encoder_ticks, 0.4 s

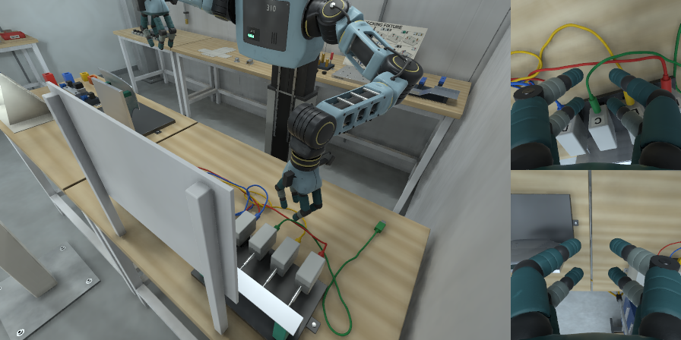R joints 113 56 -90 116 111 -102 -32, 397 -199 1149, 0 0 -100, -8 100 0, 29, tips 19 -23 131, 19 22 131, -19 23 131, -19 -23 131. L joints 48 64 -51 83 -107 88 88, 491 429 908, 0 0 -100, 27 96 0, 26, tips 19 21 131, 19 -21 131, -19 -21 131, -19 21 131. Torso joints 739. Base. Camera 872 618 1360, -59 -50 -64, -66 75 2
3339,2687,1028,3368,3306,891,1679,29,19,-23,131,19,22,131,-19,23,131,-19,-23,131,2593,2774,1473,2994,829,3052,3049,26,19,21,131,19,-21,131,-19,-21,131,-19,21,131,739,0,0,2048

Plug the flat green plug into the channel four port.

3339,2687,1028,3368,3306,891,1679,29,19,-23,131,19,23,131,-19,22,131,-19,-23,131,2571,2844,1475,3038,866,3033,2815,25,19,21,131,19,-21,132,-19,-21,131,-19,21,131,739,0,0,2048
